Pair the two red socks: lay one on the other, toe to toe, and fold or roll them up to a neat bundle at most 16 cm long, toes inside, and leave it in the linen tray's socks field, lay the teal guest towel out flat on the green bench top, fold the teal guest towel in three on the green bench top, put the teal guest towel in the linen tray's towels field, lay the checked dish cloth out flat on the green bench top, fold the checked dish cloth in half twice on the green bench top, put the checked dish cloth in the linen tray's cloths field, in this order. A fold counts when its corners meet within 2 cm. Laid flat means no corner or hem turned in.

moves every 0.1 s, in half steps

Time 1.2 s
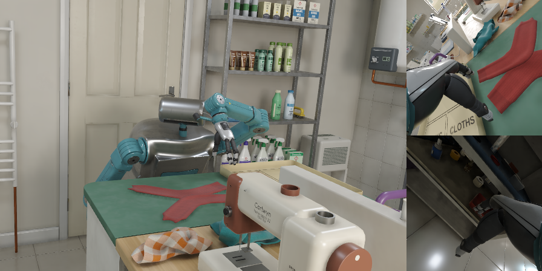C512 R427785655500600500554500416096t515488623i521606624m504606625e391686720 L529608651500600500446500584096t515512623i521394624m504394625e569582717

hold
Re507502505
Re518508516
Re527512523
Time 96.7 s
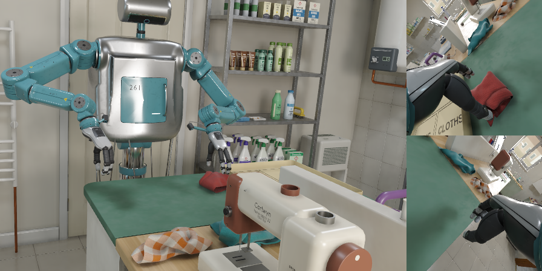C512 R426608590500600500568500426035t515522624i521572626m504572626e340548629 L524619652501600497445502583096t515512623i521395624m504394625e541577741

L498518499506480501500e486514479
L500522500502494501500
L499524502
L497528501
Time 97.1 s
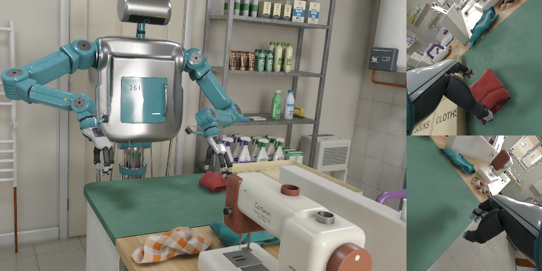C512 R426608590500600500568500426035t515522624i521572626m504572626e340548629 L523623652500600500438500578096t515512623i521395624m504394625e539579739

L498534499
L501538498
L502538501
L501536503
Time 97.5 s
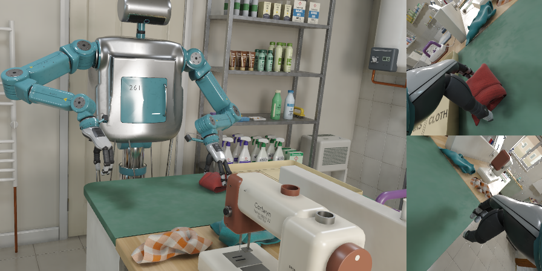C512 R426608590500600500568500426035t515521624i521572626m504572626e340548629 L523631652500600500438499578096t515512623i521394624m504394625e537581740

L499522502
hold
hold
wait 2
L503500499
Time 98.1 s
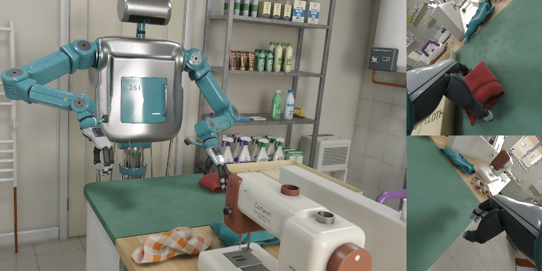C512 R426608590500600500568500426035t515522624i521572626m504572626e340548629 L523634653500600500438500578096t515512623i521394624m504394625e536582740

hold
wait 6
L500502500
hold
L500504500
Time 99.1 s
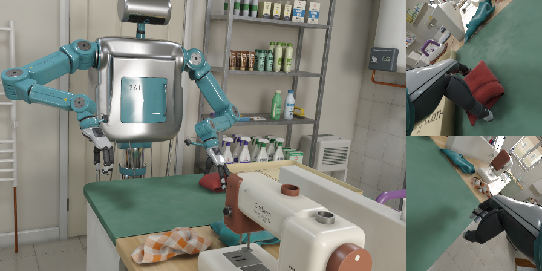C512 R426608590500600500568500426035t515521624i521572626m504572626e340548629 L524634652500600500438500578096t515512623i521394624m504394625e536582740

hold
L500502500
hold
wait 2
Lt500491502i500508501m500503500
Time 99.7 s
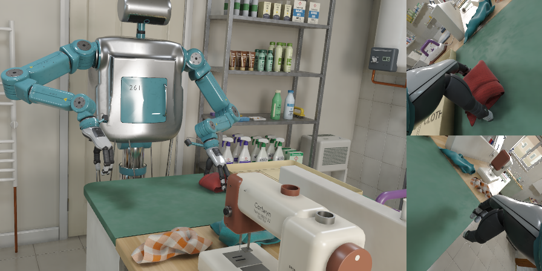C512 R426608590500600500568500426035t515522624i521572626m504572626e340548629 L524635652500600500438500578096t515512623i521395624m504394625e536582740

Lt500485502i500513501m500509500
Lt500483501i500515501m500512500
Lt500487500i500513500m500512500
Lt500489500i500513500m500512500
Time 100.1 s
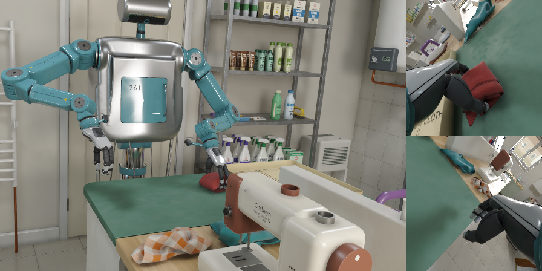C512 R426608590500600500568500426035t515522624i521572626m504572626e340548629 L524635652500600500438500578070t515494624i521412625m504407625e536582740

Lt500488500i500512500m500512500
Lt500485500i500512500m500512500
L500502500i500507500m500512500
L500504500t500497500i500505500m500512500
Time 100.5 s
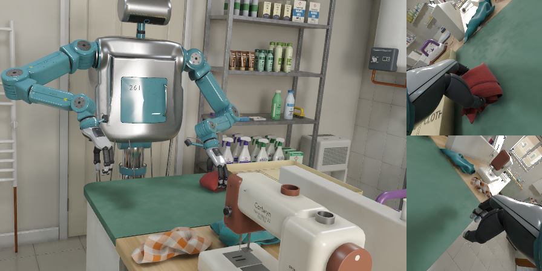C512 R426608590500600500568500426035t515521624i521572626m504572626e340548629 L524635652500600500438500578043t515481624i521424625m504421625e536582740

Lt500498500i500504500m500505500
L499504502t500498500m500505500
Lt501493499i500505499m500502499
Lt502481495i499512497m500507498
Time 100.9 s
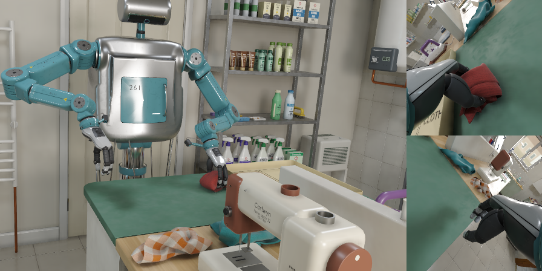C512 R426608590500600500568500426035t515522624i521572626m504572626e340548629 L523635653500600500438500578035t515478624i521429625m504427625e536582740

L500502500t503471491i499519495m500510497
Lt502480494i499513497m500508498
Lt500493499i500506499m500504500
L500502500t500501502i500502501
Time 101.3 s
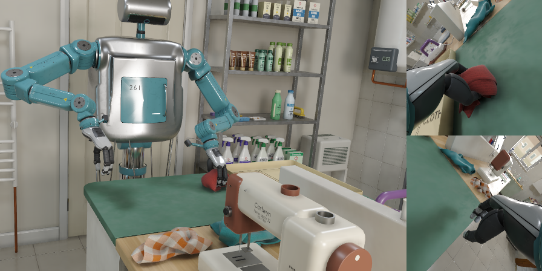C512 R426608590500600500568500426035t515521624i521572626m504572626e340548629 L523635653500600500438500578011t516463621i520438623m504434623e536582740

Lt499503502i500501501m500500501
L500504500t499503502m500501501
Lt499503501
Lt500503501i501500501
L499502502
Lt500503501i500499501
Li500499500
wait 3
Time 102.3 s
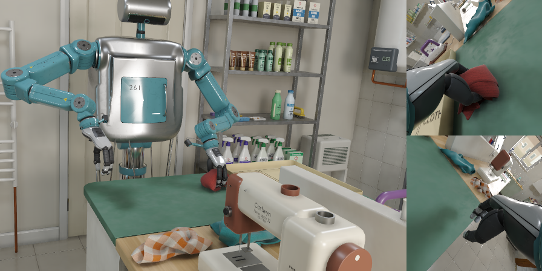C512 R426608590500600500568500426035t515522624i521572626m504572626e340548629 L523635652500600500438500578018t515469624i521438625m504435625e536582740

L502492501t500502500
L502478501t500502501
L501470498
L499468497
